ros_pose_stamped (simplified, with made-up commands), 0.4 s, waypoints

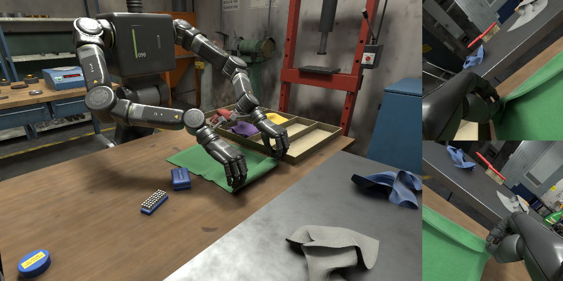R 665 -116 850, 31 4 -95, 95 0 31, 0, tips 16 43 123, 21 58 126, 3 58 126, -12 50 122, -28 52 109. L 666 101 848, 31 0 -95, -95 10 -31, 0, tips 18 -44 122, 23 -58 125, 4 -55 124, -13 -52 121, -28 -54 110. Base. Camera 1051 -616 1272, -64 64 -42, 71 70 -2
right_pose: {position: {x: 0.6648, y: -0.1160, z: 0.8497}, orientation: {x: 0.695, y: 0.701, z: 0.124, w: 0.099}}
right_gripper: {position: 0.0000}
right_thumb: {thumb_x: 0.0162, thumb_y: 0.0432, thumb_z: 0.1227}
right_index: {index_x: 0.0207, index_y: 0.0583, index_z: 0.1259}
right_middle: {middle_x: 0.0031, middle_y: 0.0577, middle_z: 0.1256}
right_ring: {ring_x: -0.0125, ring_y: 0.0504, ring_z: 0.1220}
right_little: {little_x: -0.0276, little_y: 0.0519, little_z: 0.1094}
left_pose: {position: {x: 0.6658, y: 0.1008, z: 0.8476}, orientation: {x: -0.663, y: 0.732, z: -0.104, w: 0.117}}
left_gripper: {position: 0.0000}
left_thumb: {thumb_x: 0.0176, thumb_y: -0.0439, thumb_z: 0.1220}
left_index: {index_x: 0.0229, index_y: -0.0583, index_z: 0.1252}
left_middle: {middle_x: 0.0037, middle_y: -0.0549, middle_z: 0.1242}
left_ring: {ring_x: -0.0126, ring_y: -0.0522, ring_z: 0.1215}
left_little: {little_x: -0.0276, little_y: -0.0537, little_z: 0.1096}
base: {forward: 0.0000, left: 0.0000, turn_left: 0.000}

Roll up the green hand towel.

right_pose: {position: {x: 0.6586, y: -0.1167, z: 0.8327}, orientation: {x: 0.697, y: 0.704, z: 0.108, w: 0.085}}
right_thumb: {thumb_x: 0.0192, thumb_y: 0.0680, thumb_z: 0.1104}
right_index: {index_x: 0.0198, index_y: 0.0392, index_z: 0.1178}
right_middle: {middle_x: 0.0042, middle_y: 0.0469, middle_z: 0.1206}
right_ring: {ring_x: -0.0125, ring_y: 0.0503, ring_z: 0.1220}
left_pose: {position: {x: 0.6592, y: 0.1007, z: 0.8309}, orientation: {x: -0.665, y: 0.734, z: -0.090, w: 0.103}}
left_gripper: {position: 0.0003}
left_thumb: {thumb_x: 0.0190, thumb_y: -0.0665, thumb_z: 0.1102}
left_index: {index_x: 0.0198, index_y: -0.0422, index_z: 0.1187}
left_middle: {middle_x: 0.0046, middle_y: -0.0496, middle_z: 0.1212}
left_ring: {ring_x: -0.0126, ring_y: -0.0521, ring_z: 0.1215}
left_little: {little_x: -0.0275, little_y: -0.0537, little_z: 0.1096}
